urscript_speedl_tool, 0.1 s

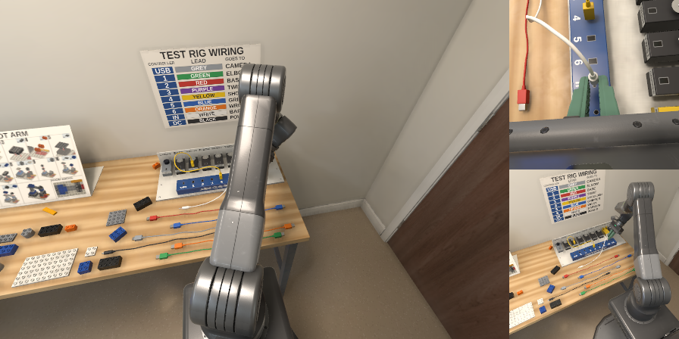R -21 668 707, -62 78 -13, -20 0 98, 11. Base. Head -12 44. Camera 755, 0 70 72, 100 0 0

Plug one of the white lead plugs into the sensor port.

speedl(in_tool([-0.030, -0.006, 0.008, 0.00, 0.00, 0.00]), a=5)
rq_move(255)
set_base([0.000, 0.000, 0.00])
set_head([0.00, 0.00])
